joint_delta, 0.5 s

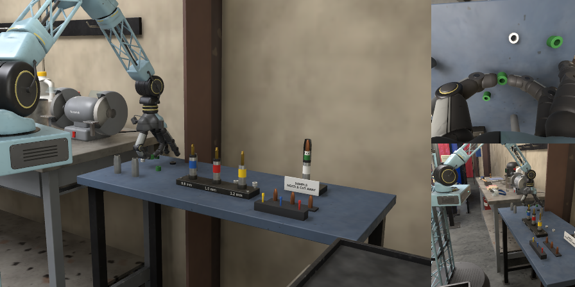R joints -35 46 -18 102 22 35 -2, 682 250 32, 1 -1 -100, 99 12 1, 15, tips 0 -22 157, 30 110 168, 0 16 160, -30 110 169. Torso joints 559. Camera -339 -1160 449, 68 70 -20, 72 -69 0

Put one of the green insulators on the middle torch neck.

R507408487619496460458486t500505499i500487507m500492497r500490506
